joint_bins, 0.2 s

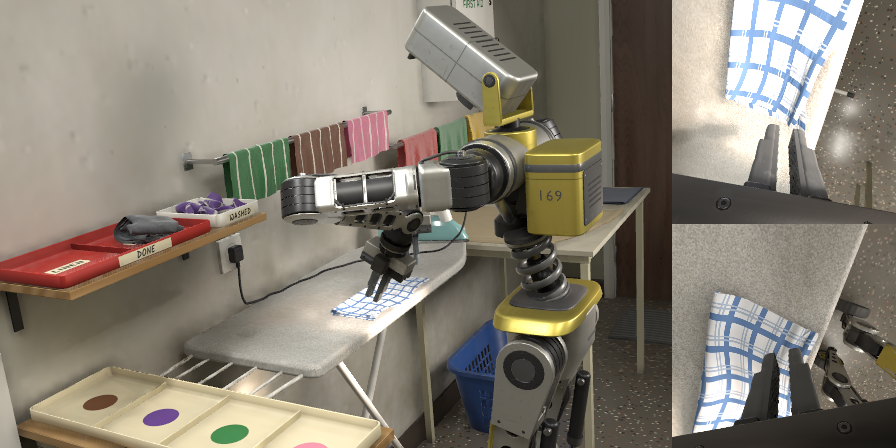R joints 65 48 -78 115 73 -91 -55, 386 -177 940, 0 0 -100, -87 -50 0, 11. L joints 89 28 -116 133 45 -83 25, 348 83 941, 46 1 -89, -89 0 -46, 11. Torso joints 480. Base. Camera -519 1483 1513, 55 -80 -24, -84 -54 -10

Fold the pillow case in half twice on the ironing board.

131 124 127 124 130 127 104 29 132 130 132 120 147 138 116 26 127 128 128 128
